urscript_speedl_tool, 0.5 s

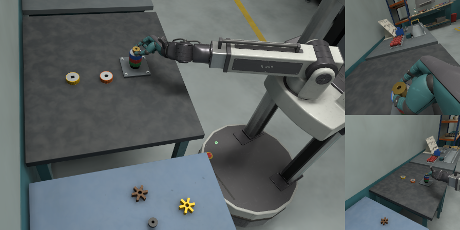R -10 910 1034, -83 56 -6, -6 1 100, 8, tips 15 26 121, 16 66 123, 7 32 70, -8 29 64, -17 31 56. Base. Camera 1015, 12 78 61, 99 -15 0

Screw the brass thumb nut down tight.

speedl(in_tool([-0.001, -0.001, -0.002, -0.12, 0.02, 0.08]), a=5)
rq_move(255)
set_thumb([0.000, 0.000, 0.000])
set_index([0.000, 0.000, 0.000])
set_middle([0.000, 0.000, 0.000])
set_ring([0.000, 0.000, 0.000])
set_little([0.000, 0.000, 0.000])
set_base([0.000, 0.000, 0.000])
